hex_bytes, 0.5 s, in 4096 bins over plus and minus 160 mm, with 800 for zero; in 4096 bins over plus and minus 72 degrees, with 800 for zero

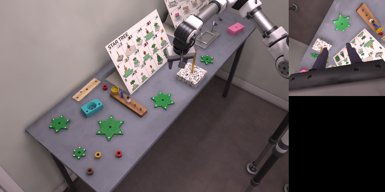R 134 843 883, -4 97 24, -98 1 -19, 50. Base. Camera 1948, -1 77 64, 100 1 0

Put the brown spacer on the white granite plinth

AC4A30A758AA756A168C2800800800
